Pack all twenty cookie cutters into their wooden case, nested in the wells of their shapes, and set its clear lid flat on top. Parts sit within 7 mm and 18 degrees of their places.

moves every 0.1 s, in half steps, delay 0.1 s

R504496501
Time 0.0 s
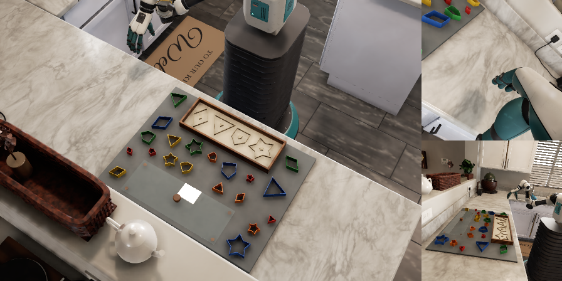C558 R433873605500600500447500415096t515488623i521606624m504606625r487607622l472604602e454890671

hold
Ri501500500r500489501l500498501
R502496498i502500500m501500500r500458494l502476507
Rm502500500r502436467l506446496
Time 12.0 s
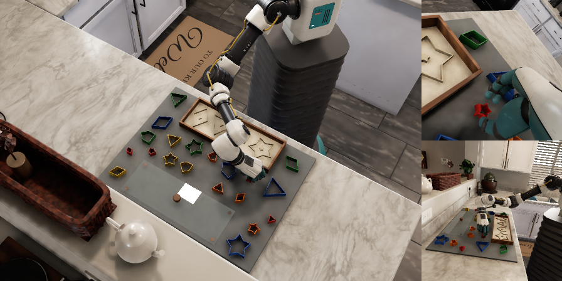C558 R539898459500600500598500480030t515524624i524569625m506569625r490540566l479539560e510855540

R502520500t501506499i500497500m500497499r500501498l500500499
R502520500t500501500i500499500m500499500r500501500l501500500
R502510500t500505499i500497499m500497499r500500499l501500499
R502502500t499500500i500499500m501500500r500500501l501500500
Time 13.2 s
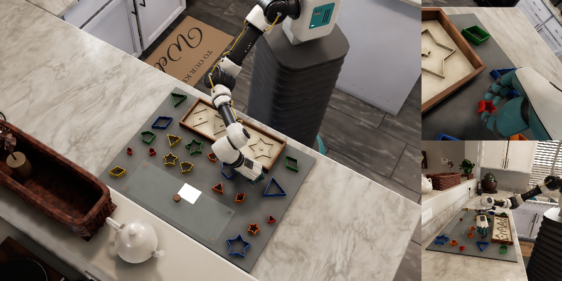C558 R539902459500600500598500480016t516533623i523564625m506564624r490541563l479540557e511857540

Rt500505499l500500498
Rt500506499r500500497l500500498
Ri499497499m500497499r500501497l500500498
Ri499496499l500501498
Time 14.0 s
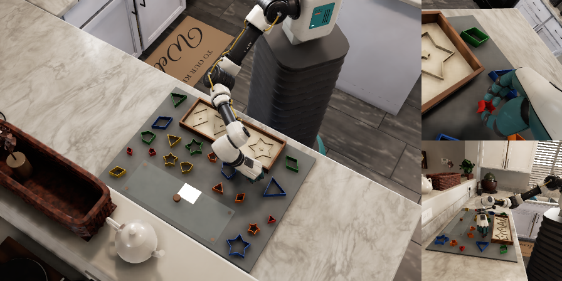C558 R539899459500600500598500480014t515534623i523563624m506562624r490542557l478541552e510855540

R516460539500480500500
R525478560500470500500
R532494580500462500500r499501499
R538498595500454498500
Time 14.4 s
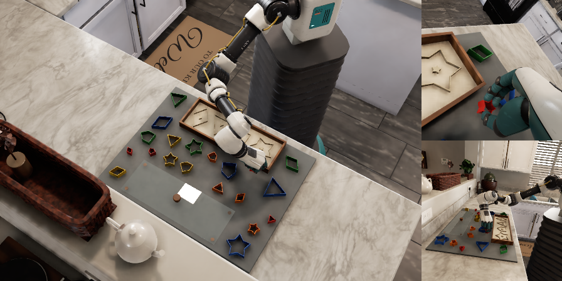C558 R542891466499600499600500493014t515534623i523563624m506562624r490542556l478542551e504852542

R540498595502452498500
R538498587502456500500
R530502569502464500500
R521508550502474498500
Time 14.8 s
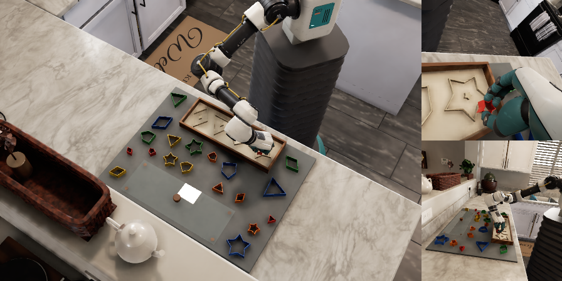C558 R549891485500600499597501526014t515534623i523563624m506562624r490543556l478542551e499849549

R512508528502486498500
R506504513500494500500
hold
hold
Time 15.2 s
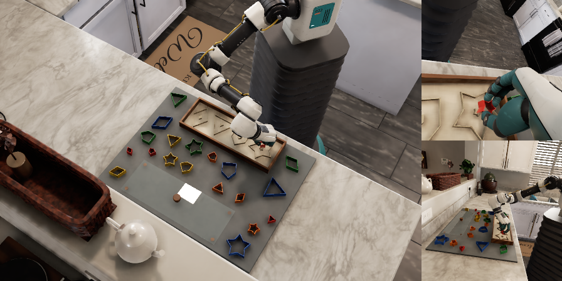C558 R552893492500600500593500538014t515534623i523563624m506562624r490543556l478542551e498850551

hold
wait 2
R502498498
hold
hold
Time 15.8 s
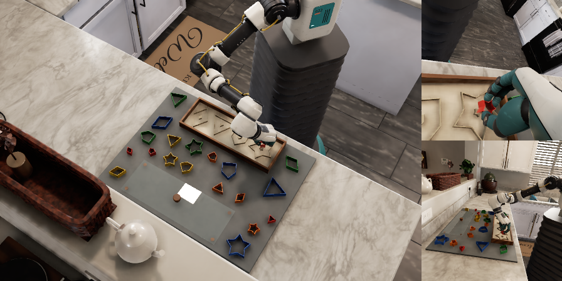C558 R552893492500600500593500538014t515534623i523563624m506562624r490543556l478542551e498851551

hold
R502506500498498502500
R502514500495496503500
R504518501
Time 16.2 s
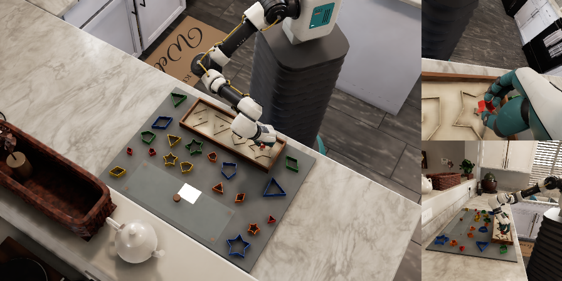C558 R552894491499600499592501538014t515534623i523563624m506562624r490543556l478542551e499851551

R504518503
R502516502
R502512500
R502510500
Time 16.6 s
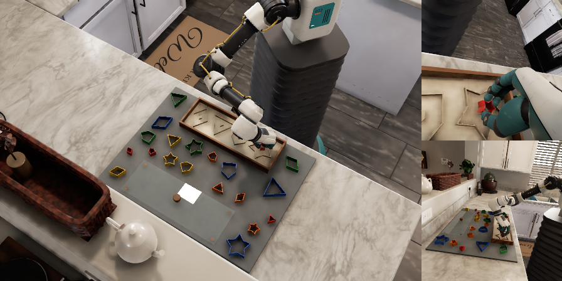C558 R552898492499600498592502539014t515534623i523563624m506562624r490543556l478542551e501855552

R502508500
hold
hold
hold
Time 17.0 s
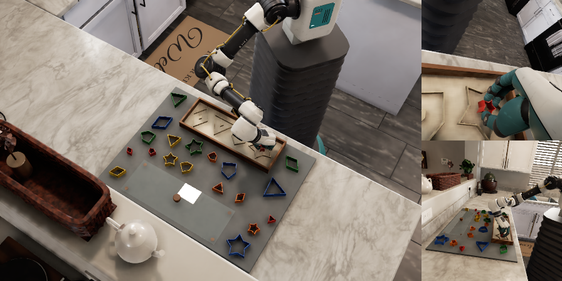C558 R552900491499600498592502539014t515534623i523563624m506562624r490543556l478542551e502856553

Rt500504499i500499500m500498499
R502496500t500499500i500499500m500499500
Rt500498500i500502500m500502500
Rt500496500i500504500m500504500
R502496500
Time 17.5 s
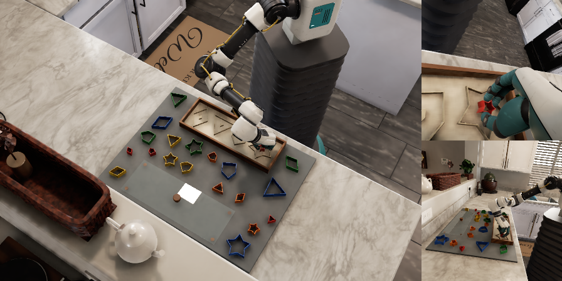C558 R552900491499600498592502539017t515532623i524564625m506563624r490543556l478542551e502856553

R502492500
R502476502t500496500m500502500r500498504l501498503
R502462500t500496501m500502501r500499504l501497504
R503462492502508498500t500496501i500501501m500502501r500498507l500499504
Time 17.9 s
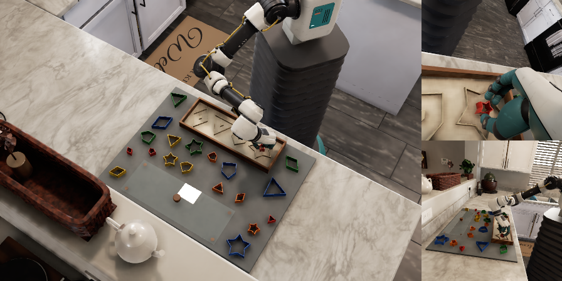C558 R552897491499600498592502539024t515528623i524568625m506567624r490542558l478541552e501855552

R503474482505518497500t500497501l500499502
R502486470502532498500i500501500m500501500r500500504l500500502
R504492458500546498500r500500502
R506496446500560500500r500500502l501500502
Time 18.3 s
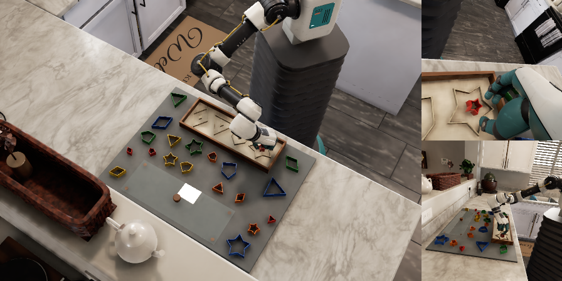C558 R552893487500600500597500524029t515525624i524569625m506569625r490541563l478539556e499851550

R505498438500566500500r500500502
R506498436500568500500r500500502l500500502
R506498436498570500500l500500502
R508498436498572500500
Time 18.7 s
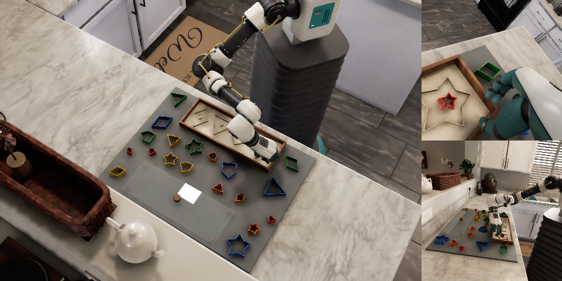C558 R553893474500600501597500477030t515525624i524569625m506569625r490541566l478539558e500852550

R508498436498570500500
R506498436498570502500
R506496434498570502500
R508496436500570502500
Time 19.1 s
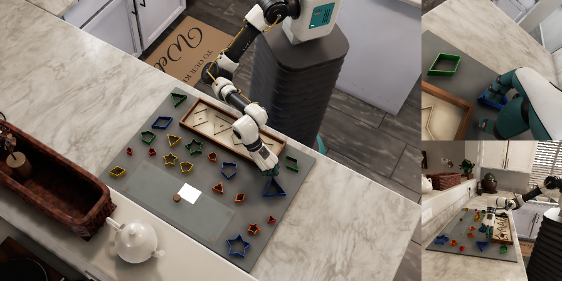C558 R554893461500600500574500432030t515525624i524569625m506569625r490541566l478539559e509861550

R508498436500570502500
R508498436498570502500
R506498436498570502500
R506496436500570502500
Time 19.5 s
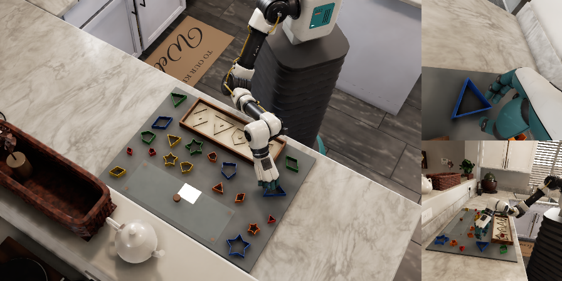C558 R555893447501600500533500406030t515525624i524569625m506569625r490540566l478539559e528870544

R506496436500572502500
R508496436500570502500
R507498438500570502500
R505496438499570504500
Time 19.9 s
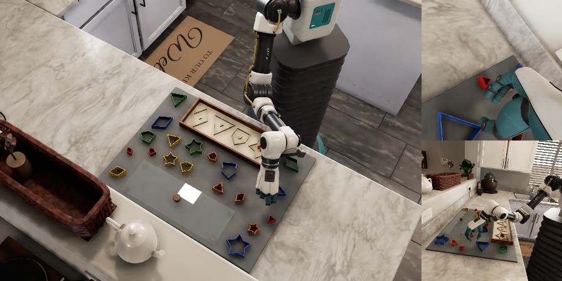C558 R555893433501600500483501401030t515525624i524569625m506569625r490541566l478539559e549871534

R505496438499570504500
R507498442500564502500
R507504453500556502500
R505518466498540502500
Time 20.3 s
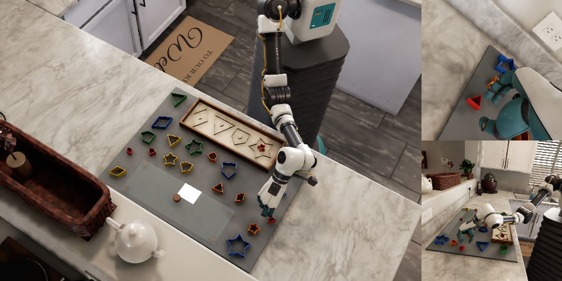C558 R556893421501600501440501420030t515525624i524569625m506569625r490541566l478539559e564860521

R503528478498526502500
R501522492500514502500
hold
hold
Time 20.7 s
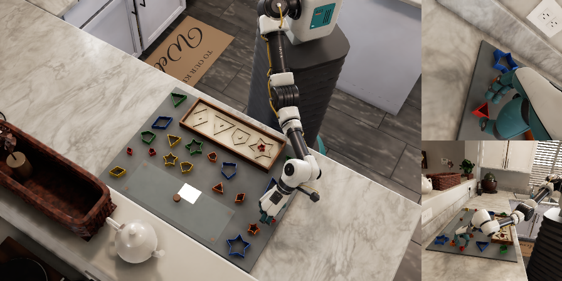C558 R556898416500600500428500431030t515525624i524569625m506569625r490541566l478539559e570851514

hold
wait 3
R501494504
hold
hold
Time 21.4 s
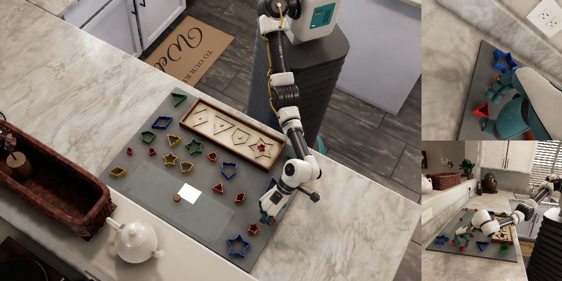C558 R556898416500600500427500431030t515525624i524569625m506569625r490541566l478539559e570851514

hold
R499510504t500502500m500499500
R499520504t500506499i500498500m500497499r500500498l501500499
R500520502t500501500i500501500m500499500r500499500l501500500
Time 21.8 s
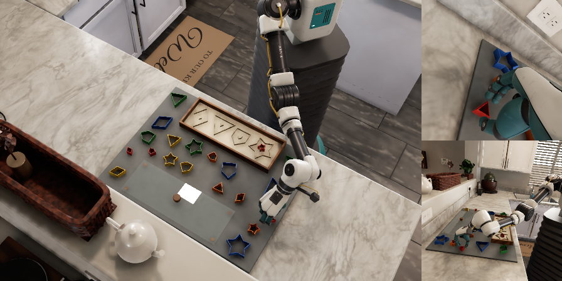C558 R556900416500600500427500431029t515525624i524569625m506569625r490541566l478539559e570851514

R502510502t500505499i500498500m500498500r500500499l500500499
Rt500499500i500501500m500501500r500500501l500500501
R501498504t500504500i500498500m500498500r500500499l500500499
Rt500499501i500498501r500500501l500500501
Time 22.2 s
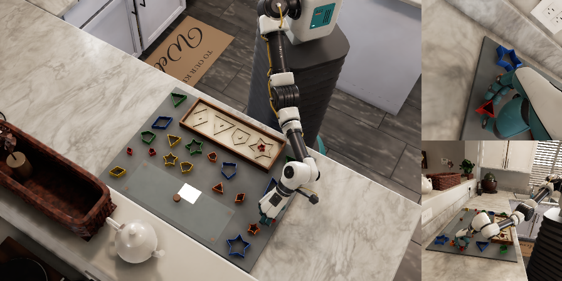C558 R556902416500600500427500431024t515529624i524568625m506567625r490540565l479539559e570851514

Rt500502500i500499500r500500499
Rt500498500i500498500r500500501
Rt500504500i500494500m500496500
Ri500495500
Ri500495500m500496500
